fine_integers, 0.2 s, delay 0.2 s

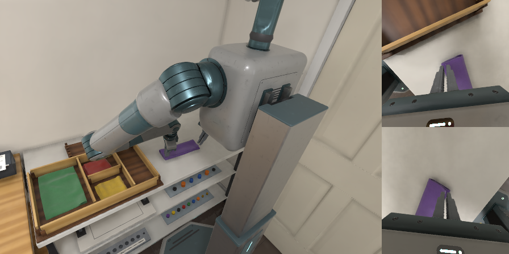R 403 -199 54, 26 9 -96, -93 -25 -28, 7. L 419 38 53, 26 -12 -96, 92 -28 28, 8. Base. Camera -319 550 855, 62 -56 -56, -60 -79 12
40334,-19901,5356,-22995,17654,-2312,656,41898,3768,5266,23223,17018,1978,760,0,0,0

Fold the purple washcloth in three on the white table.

41869,-19311,4191,-22230,20944,-762,828,43543,3144,4012,22985,20101,583,1060,-2,-1,0
